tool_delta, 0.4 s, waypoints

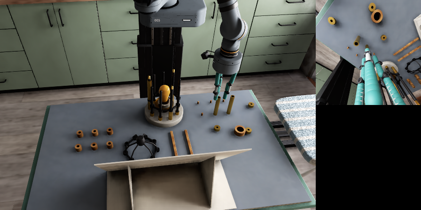R 260 739 840, 0 100 0, 15 0 -99, 30. Base. Camera 863, 0 69 72, 100 -1 0

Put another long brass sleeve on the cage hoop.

R499500530
